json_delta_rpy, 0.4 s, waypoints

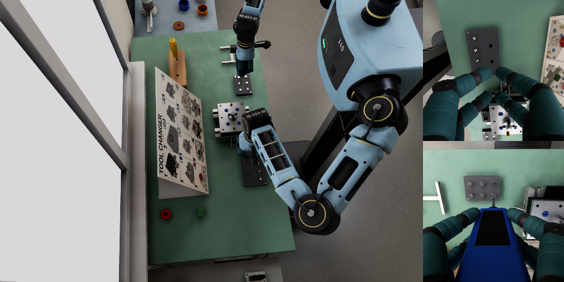R 321 -213 1033, 0 -1 -100, -2 100 -1, 30, tips 20 -23 129, 19 23 130, -19 26 130, -19 -26 130. L 341 146 1034, 0 1 -100, 100 -7 0, 3, tips 19 10 131, 19 -10 131, -19 -9 131, -19 10 131. Base. Camera 482 577 2106, -1 -41 -91, -100 8 -2

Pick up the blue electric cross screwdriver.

{"right": {"position": {"x": -0.6, "y": 1.5, "z": -17.4}, "rotation": {"roll": -0.5, "pitch": 0.2, "yaw": 0.0}, "grip": 0.14, "thumb": {"thumb_x": -0.8, "thumb_y": 23.9, "thumb_z": -10.4}, "index": {"index_x": 0.0, "index_y": -37.7, "index_z": -21.8}, "middle": {"middle_x": 0.0, "middle_y": -37.6, "middle_z": -18.9}, "ring": {"ring_x": 0.0, "ring_y": 37.3, "ring_z": -19.0}}, "left": {"position": {"x": -0.3, "y": 0.2, "z": 0.0}, "thumb": {"thumb_x": 0.0, "thumb_y": -0.4, "thumb_z": -0.8}, "index": {"index_x": 0.0, "index_y": 0.6, "index_z": 0.1}, "middle": {"middle_x": 0.0, "middle_y": -0.1, "middle_z": 0.1}, "ring": {"ring_x": 0.0, "ring_y": -0.1, "ring_z": 0.0}}, "base": {"forward": 0.0, "left": -0.1, "turn_left": 0.0}}
